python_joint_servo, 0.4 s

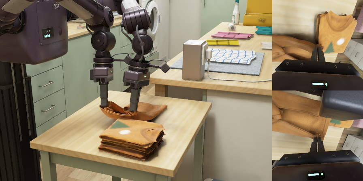R joints 116 20 -120 117 -73 10 166, 403 -115 98, 7 -19 -98, 27 -94 21, 3. L joints 97 -6 -105 61 -70 22 -21, 513 -119 97, -8 -20 -98, -1 -98 20, 2. Torso joints 705. Base. Camera 914 -1089 494, -36 88 -31, 93 37 -1
right.servo_j([2.033, 0.352, -2.091, 2.043, -1.273, 0.169, 2.890])
right.gripper.move(0.003)
left.servo_j([1.700, -0.107, -1.830, 1.057, -1.227, 0.389, -0.363])
left.gripper.move(0.002)
torso.move(0.705)
base.move(0.000, 0.000, 0.000)

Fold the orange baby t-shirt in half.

right.servo_j([2.103, 0.330, -2.095, 2.051, -1.296, 0.239, 2.879])
right.gripper.move(0.000)
left.servo_j([1.727, -0.078, -1.791, 1.091, -1.231, 0.399, -0.354])
left.gripper.move(0.000)
torso.move(0.704)
